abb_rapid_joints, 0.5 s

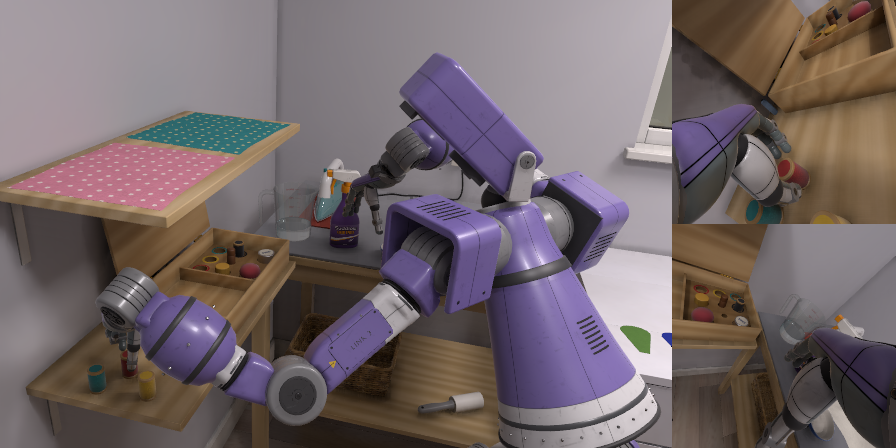R joints 138 10 -80 117 -106 104 -77, 413 76 183, 0 0 -100, 100 0 0, 96, tips 15 -12 123, 21 106 124, 4 106 125, -13 107 122. L joints 32 53 55 82 66 -94 -48, 377 629 46, 10 7 -99, -98 19 -9, 41, tips 15 -19 124, 23 -75 125, 6 -75 125, -10 -40 66. Torso joints 356. Base. Camera -486 836 676, 73 -56 -40, -58 -81 6
T_ROB_R: MoveAbsJ [137.9,10.2,-80.3,117.4,-105.9,104.2,-76.5], vmax, fine, tool0;
T_ROB_R: g_MoveTo 96.0;
T_ROB_R: Set_thumb [14.9,-11.9,123.1];
T_ROB_R: Set_index [21.1,105.6,124.2];
T_ROB_R: Set_middle [3.9,106.2,125.3];
T_ROB_R: Set_ring [-12.6,106.7,121.6];
T_ROB_L: MoveAbsJ [31.9,53.1,54.8,81.7,65.6,-94.3,-47.9], vmax, fine, tool0;
T_ROB_L: g_MoveTo 41.0;
T_ROB_L: Set_thumb [15.1,-18.9,124.4];
T_ROB_L: Set_index [23.5,-74.6,125.5];
T_ROB_L: Set_middle [6.0,-75.1,125.4];
T_ROB_L: Set_ring [-9.9,-40.1,66.2];
Set_torso [355.7];
Set_base [0.0,0.0,0.0];

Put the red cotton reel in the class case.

T_ROB_L: g_MoveTo 27.0;
T_ROB_L: Set_thumb [15.2,-26.1,124.4];
T_ROB_L: Set_index [23.5,-66.0,125.5];
T_ROB_L: Set_middle [6.0,-66.5,125.4];
T_ROB_L: Set_ring [-9.9,-40.0,66.4];
Set_base [0.1,-0.1,0.0];
